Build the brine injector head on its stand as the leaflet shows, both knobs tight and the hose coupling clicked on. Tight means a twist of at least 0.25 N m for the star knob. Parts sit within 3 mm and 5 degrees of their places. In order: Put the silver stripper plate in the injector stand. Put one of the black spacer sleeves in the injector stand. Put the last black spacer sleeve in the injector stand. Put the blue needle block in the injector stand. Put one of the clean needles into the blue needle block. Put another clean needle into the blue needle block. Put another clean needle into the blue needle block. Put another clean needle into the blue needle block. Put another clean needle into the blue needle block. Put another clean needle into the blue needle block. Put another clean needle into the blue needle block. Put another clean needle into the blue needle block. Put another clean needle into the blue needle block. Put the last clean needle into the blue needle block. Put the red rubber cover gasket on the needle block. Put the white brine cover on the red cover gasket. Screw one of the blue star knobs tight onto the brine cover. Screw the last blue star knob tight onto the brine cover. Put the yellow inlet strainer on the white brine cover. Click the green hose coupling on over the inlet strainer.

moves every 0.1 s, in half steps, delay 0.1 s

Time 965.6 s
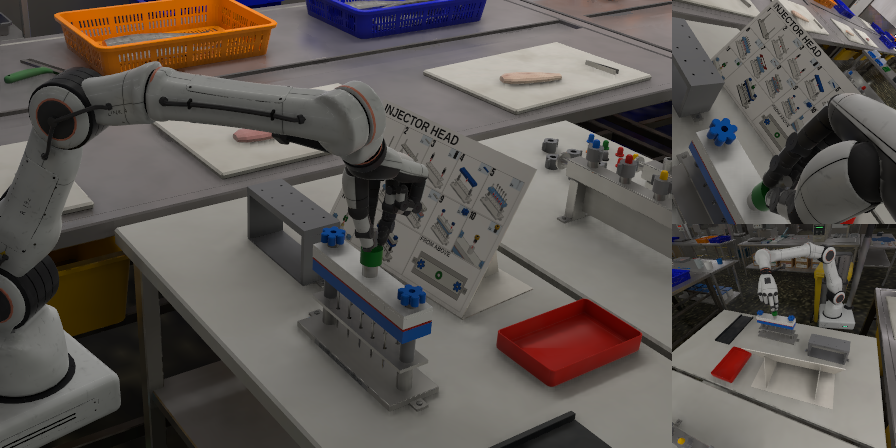C528 R520682587504600503545496589001t520551676i534569677m509577677r486561579l469560572e409629580

R498500501
R500500500
hold
R497500499
hold
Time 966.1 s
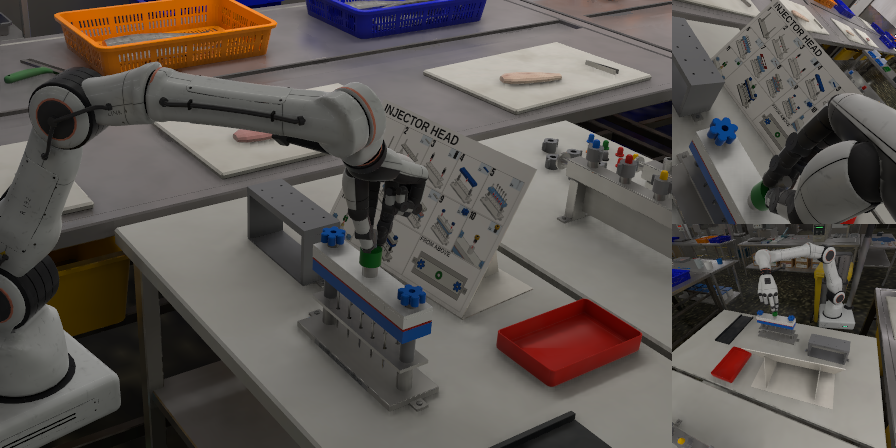C528 R520683587504600503545496589001t521551676i534569677m511578677r486561579l469560572e409629580

R497500499
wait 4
R498500501
R499500503
R499500503
R498500501
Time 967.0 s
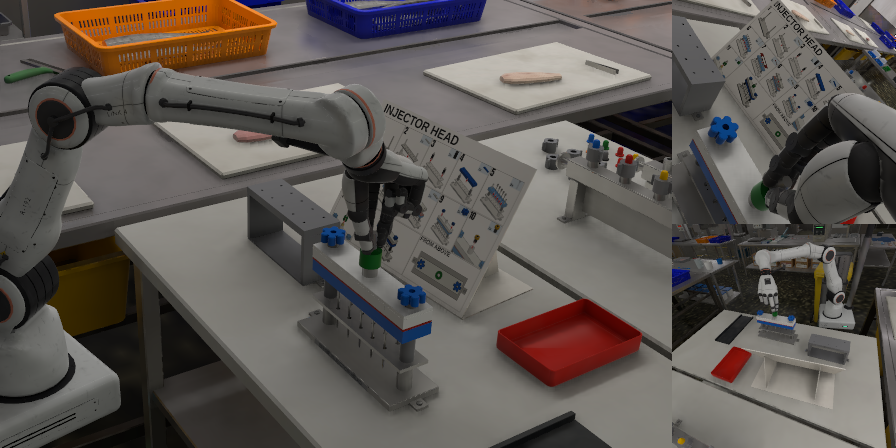C528 R520683587504600503545496589001t521551676i534569677m511578677r486561579l469560572e409629580

hold
R498500501t501524491i497493497m496481489
R498502501
hold
R498500501t504526490i496488495m502489496
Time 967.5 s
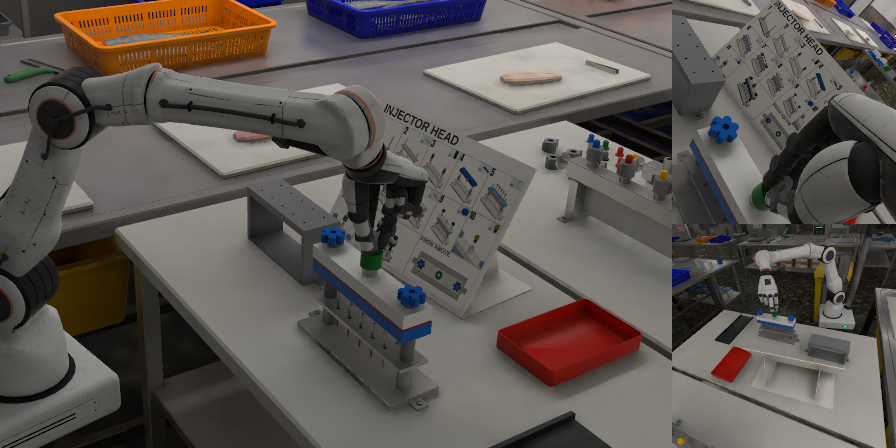C528 R520684587504600503545496589000t520552676i534570677m505574675r486561579l469560572e409629580

hold
hold
R498500501
hold
hold
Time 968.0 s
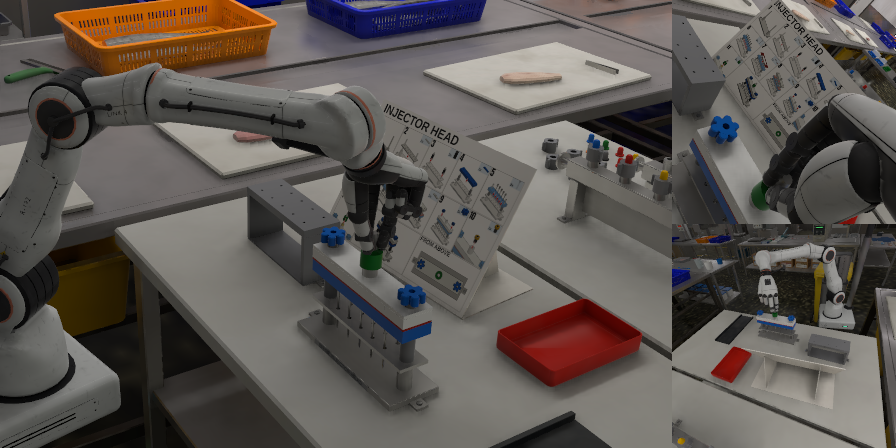C528 R520684587504600503545496589000t522553675i534571678m507575676r486561579l469560572e409629580

R498502501
R498504501
hold
R497504499
R497506499
hold
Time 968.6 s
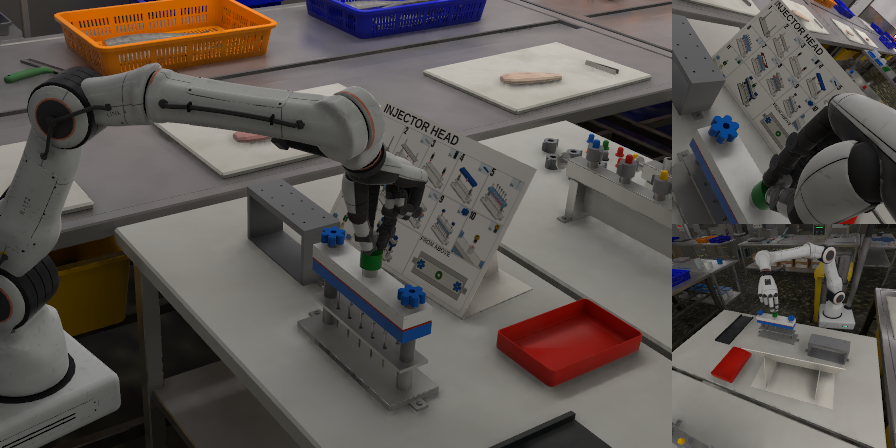C528 R520684587504600503545495589000t522553675i534571678m507574676r486561579l469560572e408629580

R498508501
R498510501
R498512501
R498514501
R496516501
R496518501
R498520501
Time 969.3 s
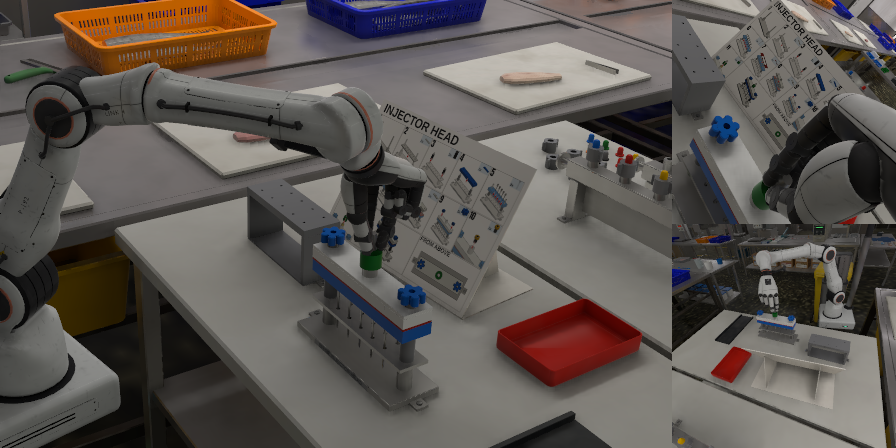C528 R520684587505600503545495589000t522553675i534571678m507574676r486561579l469560572e408629580

R498522501
R500524500
R499526498
R497528499
R498530501
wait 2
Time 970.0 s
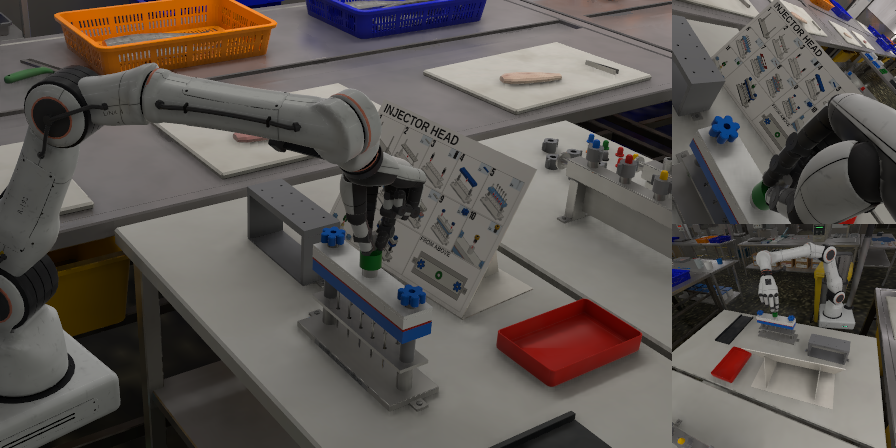C528 R520684587505600504545494589000t522553675i534571678m507574676r486561579l469560572e408629580

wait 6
R500526500
R500524500
R501518502
R501512502
R501506502
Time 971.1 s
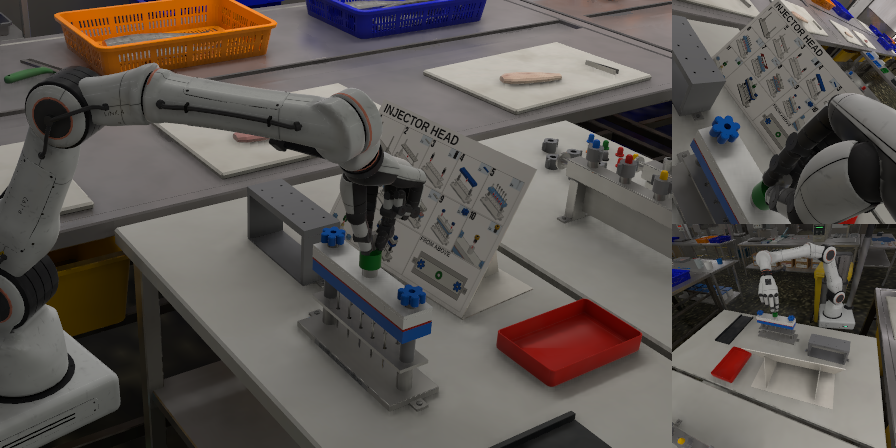C528 R520684587505600504545495589000t522553675i534571678m507574676r486561579l469560572e408629580

R501500502
R501496502
R501496502
R498494501
R498494501
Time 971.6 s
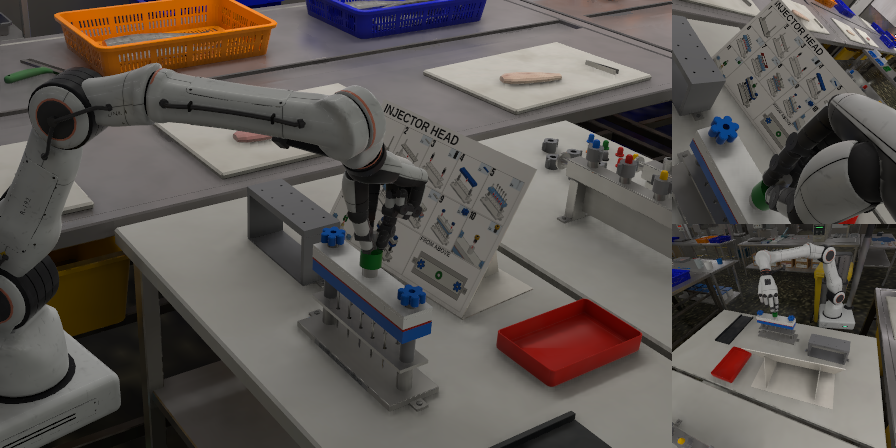C528 R520684587504600503545496589000t522554675i535571678m507575676r486561579l469560572e409629580

R498494501
hold
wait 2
R498500501
R497502499
R497504499
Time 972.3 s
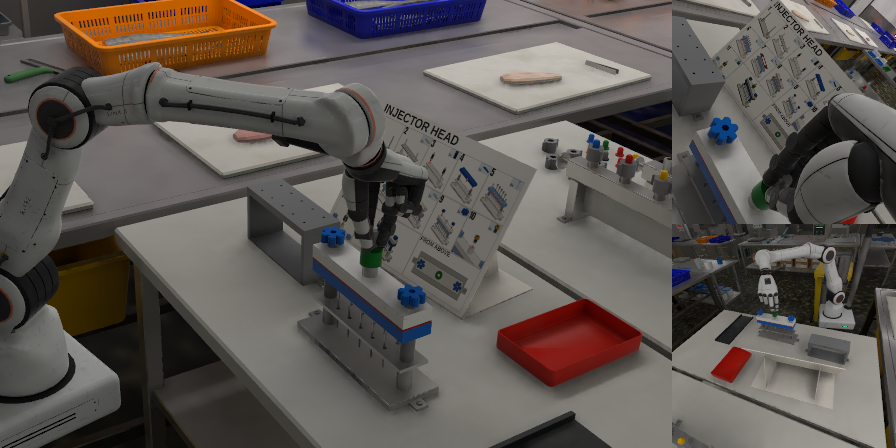C528 R520683587504600503545496589000t522554675i535571678m507575676r486561579l469560572e409629580

R497506499
R498508501
R497510499
R497512499
R498516501
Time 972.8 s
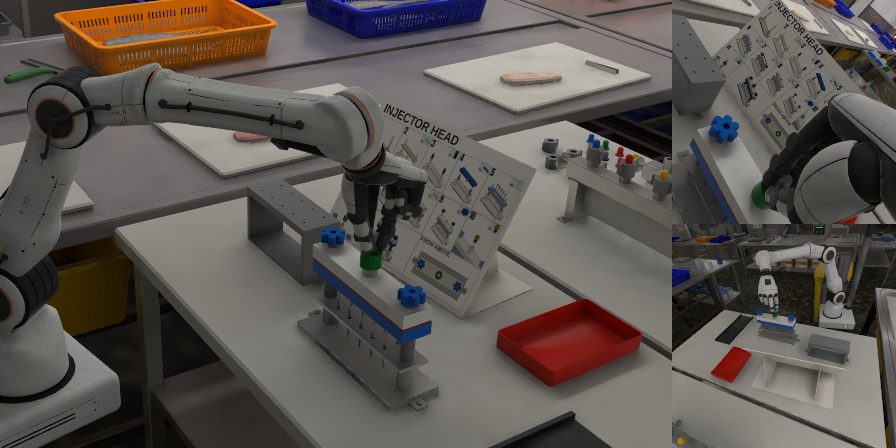C528 R520684587504600503545495589000t522554675i535571678m507574676r486561579l469560572e408629580

hold
hold
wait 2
R500512500
R499508498
R499504498
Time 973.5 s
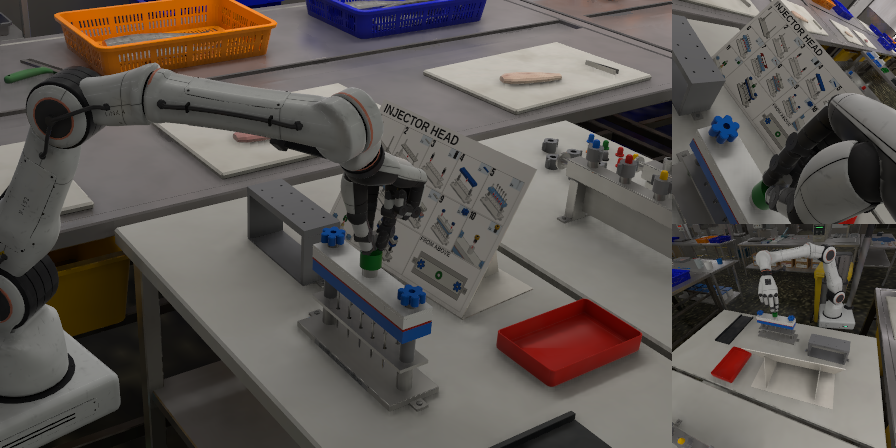C528 R520684587505600503545495589000t522554675i535571678m507574676r486561579l469560572e408629580

R500500500
hold
R498500501
hold
hold
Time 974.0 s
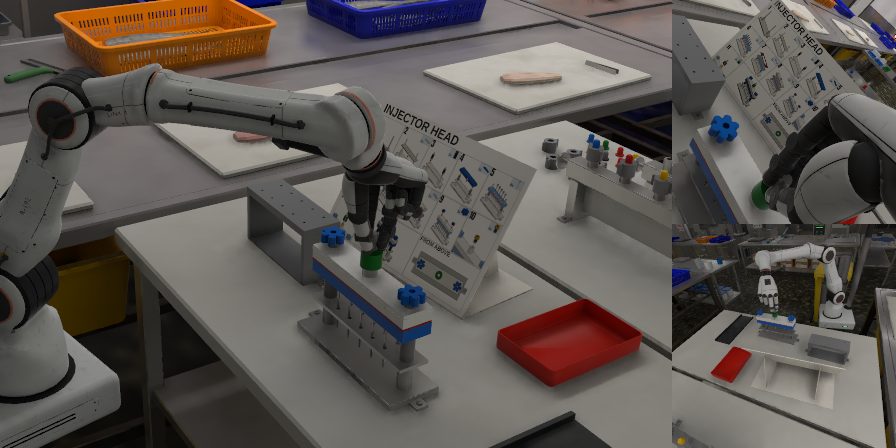C528 R520684587504600503545496589000t522554675i535571678m507575676r486561579l469560572e409629580

Rt502521492i496489496m500491496r499500501l501499501
Rt500505497i500506500m501505499r500498506l501498505
Rt499486501i500517501m501516501r500496512l501497509
Rt499479502i500523501m501523502r500499508l501497509
Rt499477503i498525500m502520502r500499504
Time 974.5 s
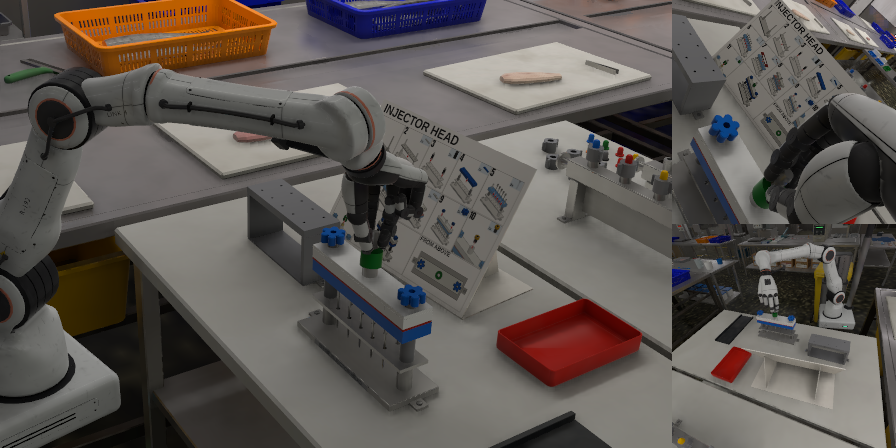C528 R520684587504600503545496589012t522549675i535580678m507584676r486558588l470557579e409629580

Rt500489501i498517499m502514501r500500503l500499504
Rt500497500i499507499m501504500r500499504
Ri500500499r500500503
Ri501498500m500498500r500500502
hold
hold
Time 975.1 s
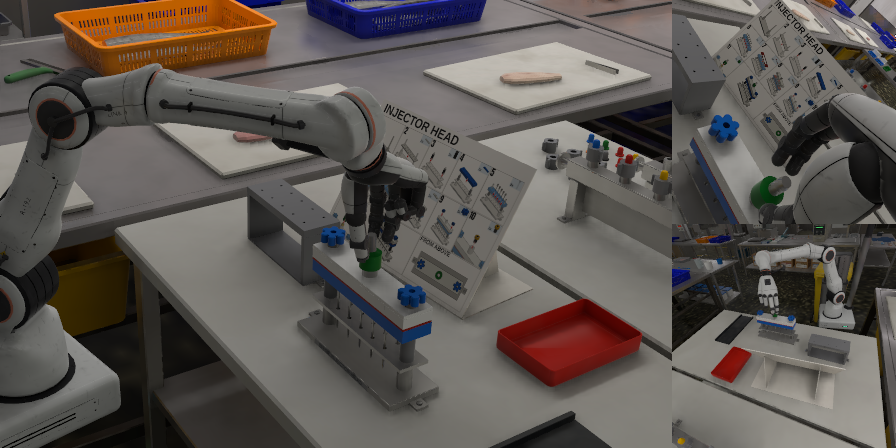C528 R520684587504600503545496589046t521533677i534600678m509600678r486557593l470556585e409629580

hold
R498502501
R498506501498500501500
R499512503
R499516503497500503500
R499518503497500503500
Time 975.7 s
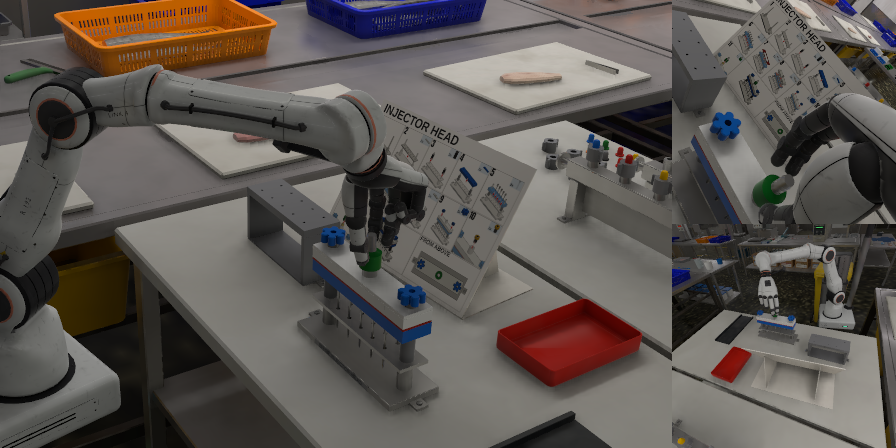C528 R520686587503600502545497589045t521533677i534600678m509600678r486557594l470556585e409629580

R501516502497500503500
R499510503
R499506503
hold
hold
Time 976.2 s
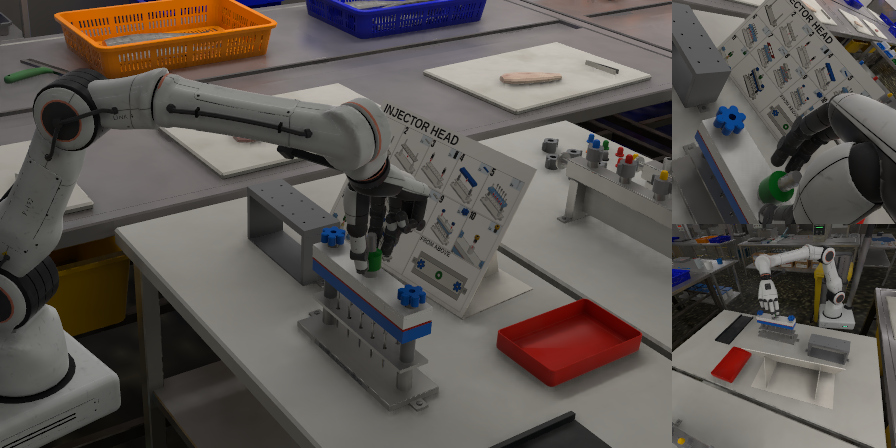C528 R521690587501600500545500589045t521533677i534600678m509600678r486557594l470556585e410630581

hold
Rt500505500i500495500m500495500
hold
Rt500505500i500495500m500494500
Rt500505500i500495500m500494500
Rt500505500i500495500m500495500
Rt500505500i500495500m500494500
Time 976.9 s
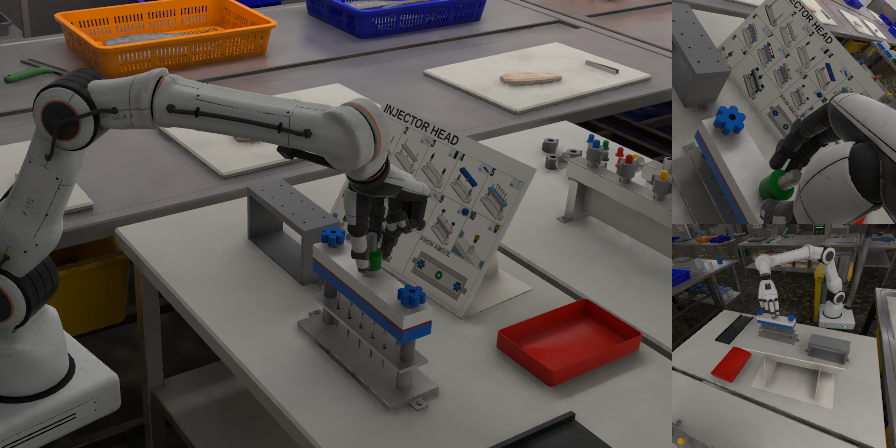C528 R521690587501600500545500589033t522539677i534593678m509593678r486557594l470556585e410630581

Rt500499500i500495500m500499500
Ri500495500
Rt500507498i499498499m500496498
Rt501520495i498495498m499491497r500500497l501500497
Rt502525493i498493497m499489496r500500496l501501496
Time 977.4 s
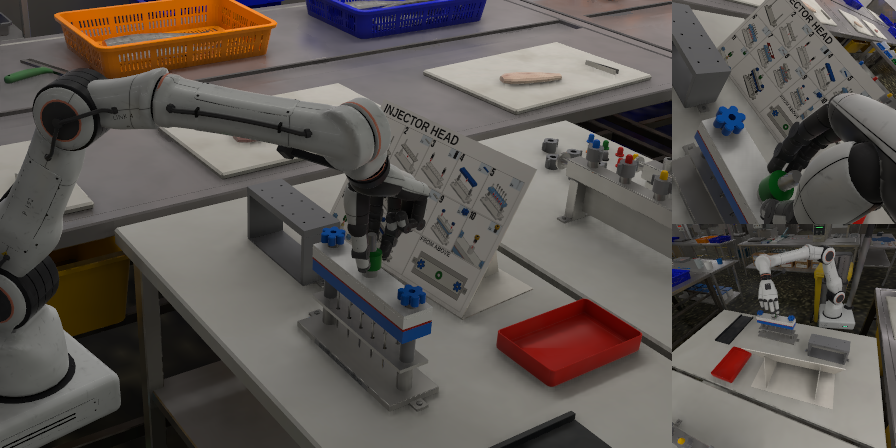C528 R521690587501600500545500589029t521539677i534587678m509590678r486557594l470556585e410630581

Ri499491497r500500496
Rr500500496l501501496
Rm500489496r500500496
R498496501r500501496l500501497
R498494501r500501496l500501497
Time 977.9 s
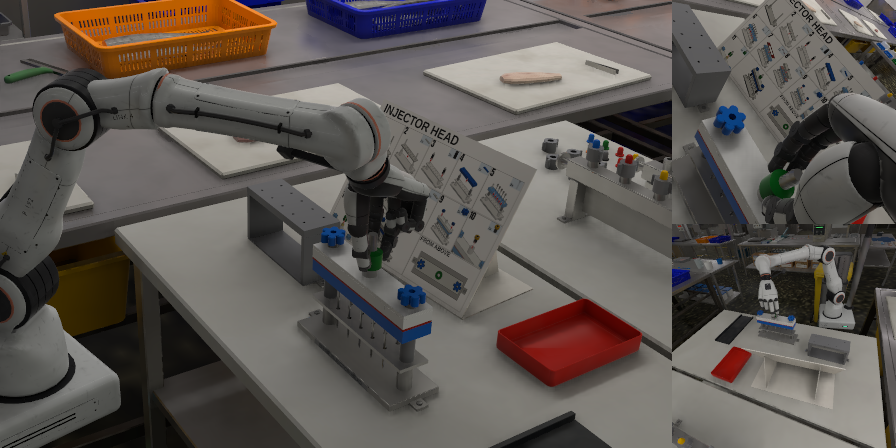C528 R521690587501600500545500589025t522542676i534588678m509589678r486557588l471557579e410630581

R498492501
Rr500501496l500501497
R498496501
Rr499501497l500501497
Rr499501497
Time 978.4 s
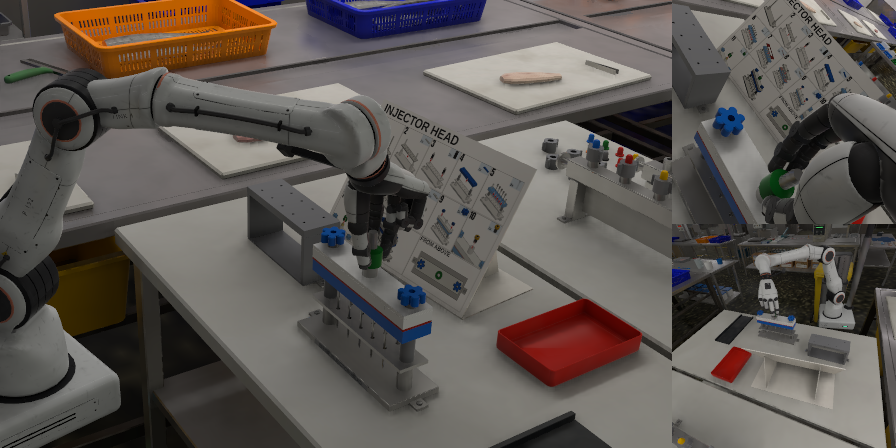C528 R521689587501600500545500589025t522542676i534588678m509589678r486559582l470558575e410630581

hold
R498496501t501521495r500502499
R497494499
R496488500
R496484500
